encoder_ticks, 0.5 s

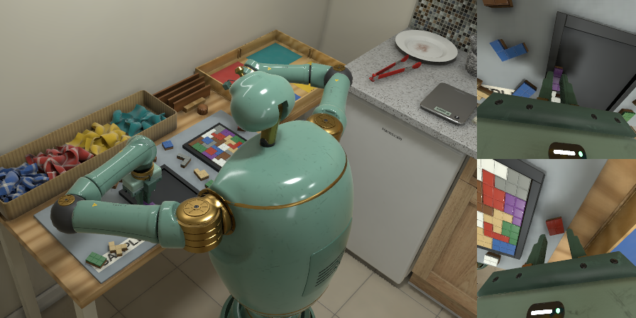R joints 104 70 -99 103 -122 98 -34, 492 -391 47, 0 0 -100, 62 -79 0, 39. L joints 93 38 -89 118 114 -108 114, 442 132 35, 0 0 -100, 0 -100 0, 15. Torso joints 225. Base. Camera -439 812 1215, 46 -59 -67, -73 -67 9
3229,2840,918,3221,664,3158,1660,39,3101,2478,1035,3385,3350,820,3345,15,225,0,0,2048

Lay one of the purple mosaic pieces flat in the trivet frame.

3229,2839,918,3221,664,3158,1660,39,3100,2478,1034,3384,3349,820,3344,26,225,0,0,2048
